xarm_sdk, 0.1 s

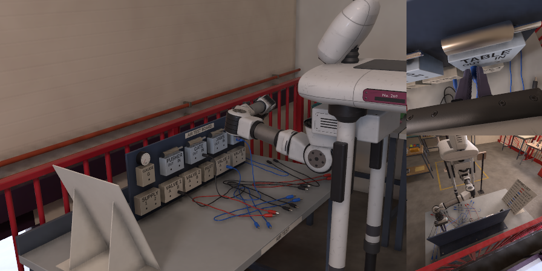R 827 -380 181, 64 1 -77, 1 -100 0, 11. Base. Camera -360 1350 824, 61 -74 -29, -78 -62 -4
arm.set_servo_cartesian([827.2, -379.7, 181.2, -179.8, -39.5, 0.3])
arm.set_gripper_position(88)
base.move(0.0, 0.0, 0.0)

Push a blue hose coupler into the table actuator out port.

arm.set_servo_cartesian([828.0, -379.3, 181.2, -179.7, -40.1, 0.3])
arm.set_gripper_position(220)
base.move(-0.2, 0.0, 0.0)
